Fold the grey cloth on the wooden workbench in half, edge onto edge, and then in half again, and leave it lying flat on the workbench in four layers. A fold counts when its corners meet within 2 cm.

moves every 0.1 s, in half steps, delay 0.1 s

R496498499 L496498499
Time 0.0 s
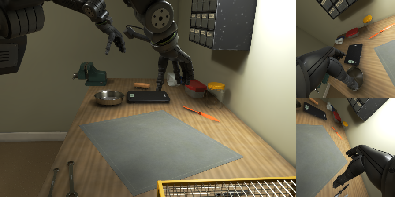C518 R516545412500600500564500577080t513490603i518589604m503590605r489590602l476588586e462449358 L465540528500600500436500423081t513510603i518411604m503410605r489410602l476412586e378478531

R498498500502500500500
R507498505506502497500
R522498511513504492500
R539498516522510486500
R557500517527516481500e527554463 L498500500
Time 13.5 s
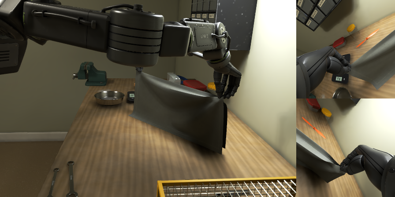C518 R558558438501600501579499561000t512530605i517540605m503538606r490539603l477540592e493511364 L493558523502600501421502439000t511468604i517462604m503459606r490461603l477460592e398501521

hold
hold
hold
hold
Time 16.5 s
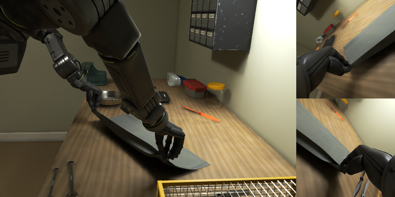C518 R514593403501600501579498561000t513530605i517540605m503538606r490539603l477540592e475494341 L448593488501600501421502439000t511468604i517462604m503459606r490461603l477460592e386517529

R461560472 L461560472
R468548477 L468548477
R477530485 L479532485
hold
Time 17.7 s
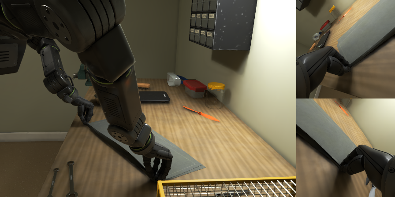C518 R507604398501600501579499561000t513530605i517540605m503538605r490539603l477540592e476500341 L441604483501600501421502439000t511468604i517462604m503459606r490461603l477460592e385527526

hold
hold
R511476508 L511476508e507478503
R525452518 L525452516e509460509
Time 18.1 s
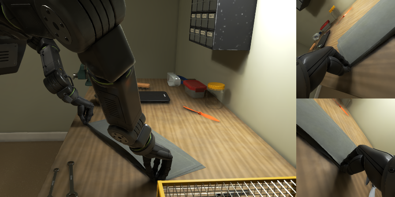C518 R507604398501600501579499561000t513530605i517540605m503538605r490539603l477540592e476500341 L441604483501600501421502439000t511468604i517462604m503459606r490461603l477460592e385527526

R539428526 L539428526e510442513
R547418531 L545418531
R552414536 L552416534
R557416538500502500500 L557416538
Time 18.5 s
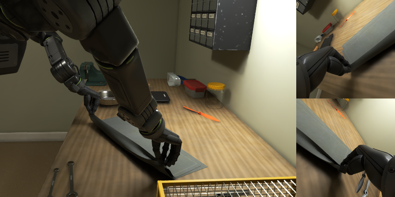C518 R514594402501600501579499561000t513530605i517540605m503538605r490539603l477540592e475496341 L448593488501600501421501439000t511468604i517462604m503459606r490461603l477460592e387520528

R559418539 L559420539500502500500e511442502
R561422541 L561420539
R559424541502502498500 L563422541
R559426541 L563422541500502498500
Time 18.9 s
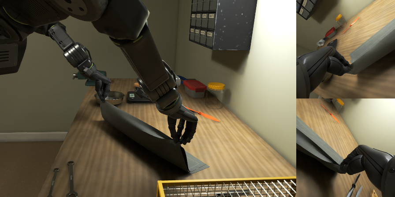C518 R524581409501600500580499560000t513530605i517540605m503538605r490539603l477540592e477489343 L458580494501600501420501440000t511468604i517462604m503459606r490461603l477460592e388510529

R557426540502504498500 L563422543500504498500
R557430538502506500500e512496512 L561424541500506498500e511456492
R552436536500506500500e516512514 L559430541500508498500
R547446531500508500500 L557438540502508498500
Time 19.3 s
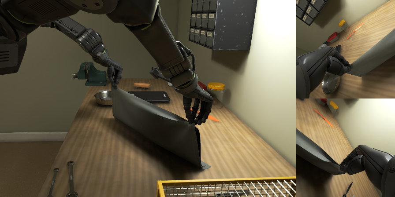C518 R535569415501600501581499558000t513530605i517540605m503538605r490539603l477540592e479487346 L469568501501600501419501441000t511468604i517462604m503459606r490461603l477460592e389503529

R541456528500508500500 L552452536502508498500
R536466523502508500500 L548468533500508498500
R529478520502508500500 L541484528500508500500
R523486517500506498500 L534494523
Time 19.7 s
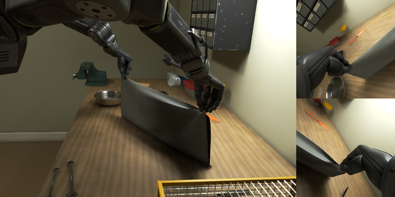C518 R542562420501600501584499555000t513530605i517540605m503538605r490539603l477540592e482490348 L479560507501600501416501445000t511468604i517462604m503459606r490461603l477460592e391499527

R514494512 L521498515502504498500
R507496505500502498500
hold
hold
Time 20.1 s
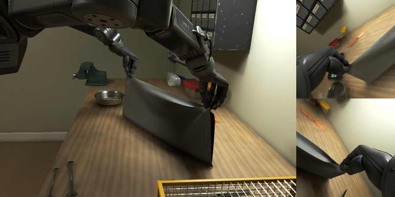C518 R545561422501600501585499553000t513530605i517540605m503538605r490539603l477540592e484494350 L483560509502600501415502447000t511468604i517462604m503459606r490461603l477460592e393499526

L496500501500500500500
hold
hold
hold
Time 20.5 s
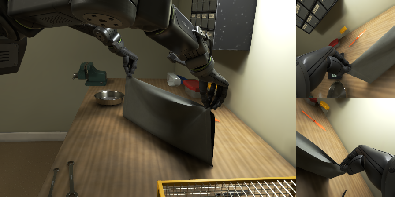C518 R545561421501600501585498553000t513530605i517540605m503538605r490539603l477540592e484494350 L483560509502600501415502447000t511468604i517462604m503459606r490461603l477460592e393500526

R500498498 L507498503
R502498498 L517496505
R506498497 L526496508
R508500497 L526496510
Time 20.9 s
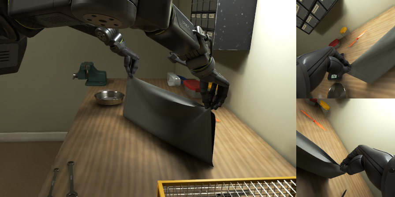C518 R545561421501600501585498553000t513530605i517540605m503538605r490539603l477540592e484494350 L485560510501600501415502448000t511468604i517462604m503459606r490461603l477460592e394500525

L518496509
hold
L500498502
hold
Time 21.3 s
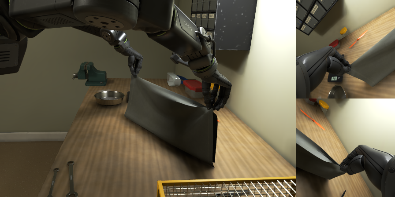C518 R547562421501600501585499553000t513530605i517540605m503538605r490539603l477540592e484494350 L488560511501600501415502447000t511468604i517462604m503459606r490461603l477460592e396501523

hold
hold
R498498500
hold
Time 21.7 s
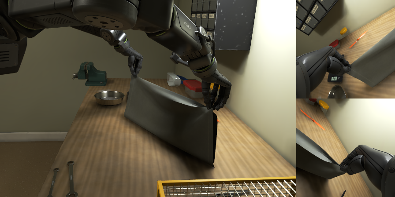C518 R547561421501600501585498553000t513530605i517540605m503538605r490539603l477540592e484494350 L488560511501600501415502447000t511468604i517462604m503459606r490461603l477460592e396501523

hold
hold
hold
hold
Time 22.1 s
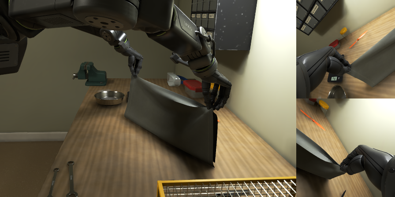C518 R547561421501600501585498553000t513530605i517540605m503538605r490539603l477540592e484494350 L488560511501600501415502447000t511468604i517462604m503459606r490461603l477460592e396501523

hold
hold
hold
hold
hold
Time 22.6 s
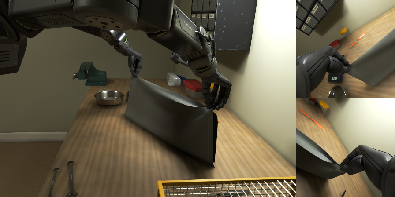C518 R547561421501600501585498553000t513530605i517540605m503538605r490539603l477540592e484494350 L488560511501600501415502447000t511468604i517462604m503459606r490461603l477460592e396501523

hold
R491500495 L491500495
R485504492 L485504492
R480506489 L480508491
R480508489 L480510491
R480510491 L482512491e496500503
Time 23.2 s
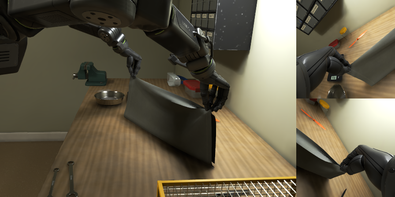C518 R545562420501600501585498553000t513530605i517540605m503538605r490539603l477540592e483493349 L486561510502600501415502447000t511468604i517462604m503459606r490461603l477460592e395501524

R482512489 L482514491e496500503
R480516487 L480516489
R475518486 L477518485
R467522483 L471522482
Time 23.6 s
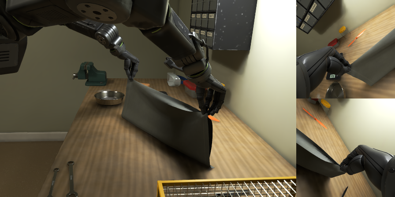C518 R542565418502600501585498553000t513530605i517540605m503538605r490539603l477540592e482491349 L484564508502600501415502448000t511468604i517462604m503459606r490461603l477460592e394501525

R462524478 L465528481
R455532475 L458536476
R451538471 L453544473
R446548468 L446550468e487524508
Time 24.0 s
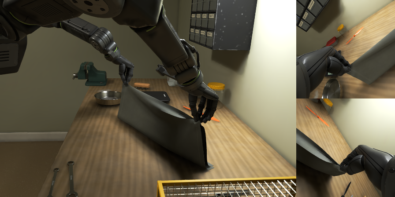C518 R537570415502600501585498553000t513530605i517540605m503538605r490539603l477540592e480489347 L478569505502600501415502447000t511468604i517462604m503459606r490461603l477460592e393503526

R439554463e491502493 L441556463e487526508
R435560462e488506486 L435562460e487530506
R433562460 L435564460
R433564462 L435568460
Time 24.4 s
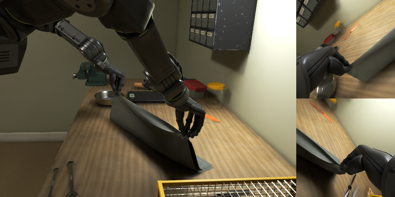C518 R527579409502600501585498553000t513530605i517540605m503538605r490539603l477540592e478488345 L469578499502600501415502447000t511468604i517462604m503459606r490461603l477460592e390507528

R435568462 L437570461
R439572463 L439574463
R444576464 L444576464498500502500e491550495
R449572470 L448572468e496548490
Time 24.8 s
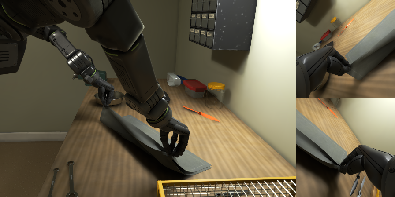C518 R517591403502600501585498553000t513530605i517540605m503538605r490539603l477540592e477492343 L459590493502600501415502447000t511468604i517462604m503459606r490461603l477460592e387515529

R453566473 L455566473e494546491
R462556478 L462558478500500500500e496540490
R469548483 L469548483
R478530489 L478532487
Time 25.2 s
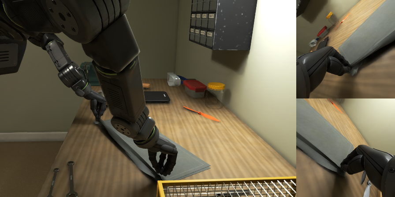C518 R510602398502600501585498553000t512533604i517540605m503537605r490539603l477540592e478497343 L452601489501600501415501447000t511468604i517462604m503459606r490461603l477460592e386523528

hold
R493504497
hold
hold
hold
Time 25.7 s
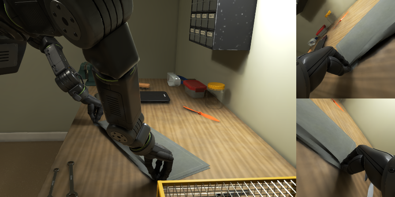C518 R508605397501600501585498553000t512533604i517540605m503537605r490539603l477540592e479499344 L450604488501600501415501447000t511468604i517462604m503459606r490461603l477460592e386526527

R513474508 L512474510
R529448518 L527448518
R543426528 L541426528
R550416535 L548416533e511442508
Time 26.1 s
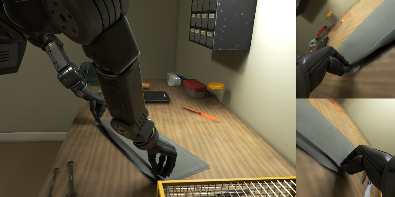C518 R511600399501600501585499553000t512533604i517540605m503537605r490539603l477540592e478498343 L453600489501600501415501447000t511468604i517462604m503459606r490461603l477460592e386524527

R555414538 L552414534e513438506
R559412539 L556416536e516438501
R561414541i500497499m501502499r500503500l500504500 L558418535e518442497
R563414543 L563420537
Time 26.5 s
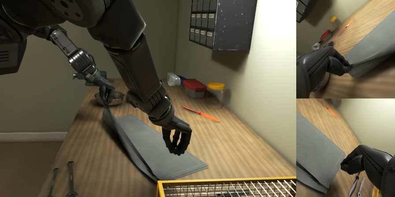C518 R521586405501600500585499553000t512533604i517540605m503537605r490539603l477540592e477491343 L462586495501600501415501447000t511468604i517462604m503459606r490461603l477460592e388514529

R563416543t501504499i500498499m500503500 L562420535
R562418543t501502499i500498499 L564422534
R559422541i500499499 L562426533
R557426540t501502499 L558432531
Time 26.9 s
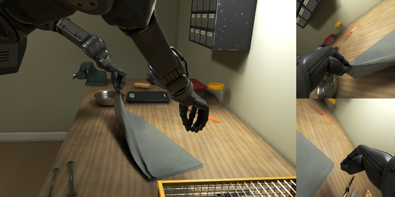C518 R532573412501600500585499553000t512533604i517539605m503540605r490541603l477544592e478487346 L473573501501600501415501447000t511468604i517462604m503459606r490461603l477460592e391506527

R550436535 L550442524
R543444530e511508508 L544452521e521478482
R534456525e513522508 L537464514502500498500e521484480
R527464520 L532474513e523490480
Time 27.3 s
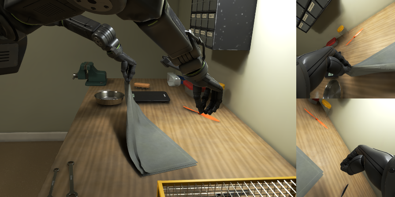C518 R541562417501600501585499553000t512532604i517539604m503540605r490542603l477544592e481488348 L482564505501600501415501447000t511468604i517462604m503459606r490461603l477460592e394502525

R523476517t501503499 L528482510
R516486512 L524490508
R509494507i501501500 L515494506
hold
